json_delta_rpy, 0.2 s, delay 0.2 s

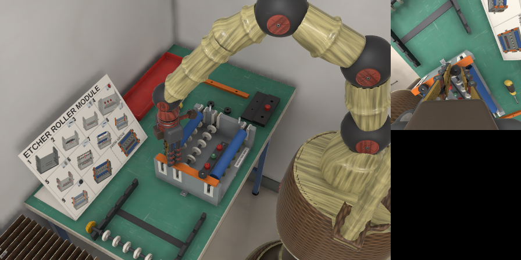R 553 142 140, 0 0 -100, 86 -50 0, 27. Base. Camera 95 818 1232, 31 -57 -76, -88 -48 0

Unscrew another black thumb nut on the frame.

{"arm": {"position": {"x": -0.6, "y": 0.5, "z": 0.1}, "rotation": {"roll": 0.0, "pitch": 0.0, "yaw": 22.1}, "grip": 0.14}}
